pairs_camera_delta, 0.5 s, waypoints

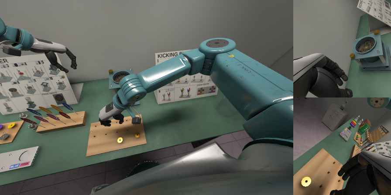R -144 113 440, 0 60 80, -99 11 -8, 36, tips 15 22 125, 21 72 125, 4 72 125. L -357 -137 453, 0 60 80, -57 66 -50, 19, tips 15 -30 125, 21 -64 126, 4 -64 125. Base. Head -19 53. Camera 531, 0 -60 -80

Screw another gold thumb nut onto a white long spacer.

R: position x=+12 y=+66 z=+7 rotation rx=+0.1 ry=-5.4 rz=-7.3 grip=-1 thumb thumb_x=+0 thumb_y=+0 thumb_z=+0 index index_x=+0 index_y=+0 index_z=+0 middle middle_x=+0 middle_y=-1 middle_z=+0 | L: position x=+0 y=+0 z=+0 rotation rx=+0.0 ry=+0.1 rz=+0.0 grip=+1 thumb thumb_x=+0 thumb_y=+0 thumb_z=+0 index index_x=+0 index_y=+0 index_z=+0 middle middle_x=+0 middle_y=+0 middle_z=+0 | base forward=+0 left=+0 turn_left=+0.0 | head pan=+0.1 tilt=+0.0
